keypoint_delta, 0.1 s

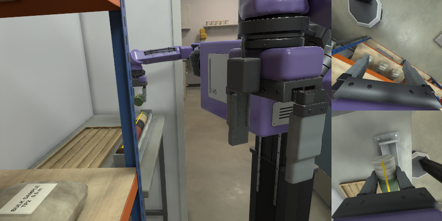R -153 272 1205, 1 100 0, 100 -1 -7, 51. L 115 133 271, 0 100 0, 33 0 -94, 94. Base. Camera 403, -1 27 96, 100 5 0

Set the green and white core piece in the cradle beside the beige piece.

R516513516510500500491500502 L500500499 B500500500
